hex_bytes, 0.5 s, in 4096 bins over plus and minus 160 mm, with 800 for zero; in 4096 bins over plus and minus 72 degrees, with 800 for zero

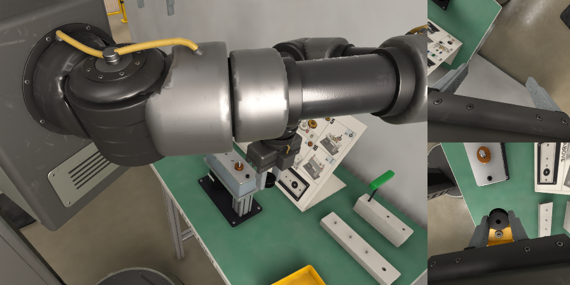R 124 516 432, 0 100 0, 84 0 54, 35. L -178 298 927, 0 100 0, -83 0 55, 110. Base. Camera 1554, 0 68 73, 100 0 0

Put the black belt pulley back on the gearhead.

C357F17F5800800800C44800800800800800800000800800800
